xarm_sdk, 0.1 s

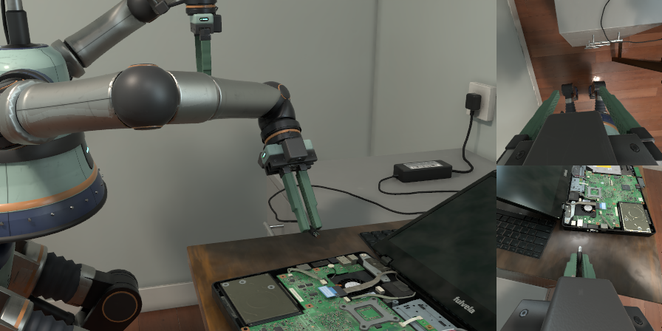R 500 -410 35, 10 -66 -74, -99 -13 -1, 10. L 403 19 206, 0 0 -100, 0 -100 0, 80. Camera 236 -1161 394, 21 93 -31, 97 -22 -2
right.set_servo_cartesian([500.4, -409.6, 35.2, -179.1, -41.9, -83.1])
right.set_gripper_position(104)
left.set_servo_cartesian([402.6, 18.8, 206.0, 180.0, 0.0, 0.1])
left.set_gripper_position(850)

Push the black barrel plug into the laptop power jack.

right.set_servo_cartesian([492.9, -437.8, 25.7, -179.7, -41.8, -82.7])
right.set_gripper_position(3)
left.set_servo_cartesian([402.5, 18.7, 206.3, 180.0, -0.1, 0.1])
